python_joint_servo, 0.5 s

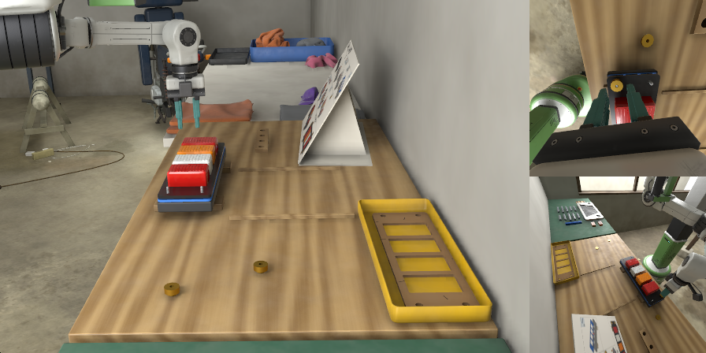R joints -122 84 94 77 -85 -84 116, 420 542 114, 1 0 -100, 95 31 1, 33. Torso joints 473. Base. Camera 937 -939 533, -20 92 -35, 98 20 -3
arm.servo_j([-2.131, 1.467, 1.645, 1.349, -1.490, -1.472, 2.030])
arm.gripper.move(0.033)
torso.move(0.473)
base.move(0.000, 0.000, 0.000)

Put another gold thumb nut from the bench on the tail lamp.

arm.servo_j([-1.913, 1.455, 1.589, 0.978, -1.487, -1.486, 1.074])
arm.gripper.move(0.036)
torso.move(0.474)
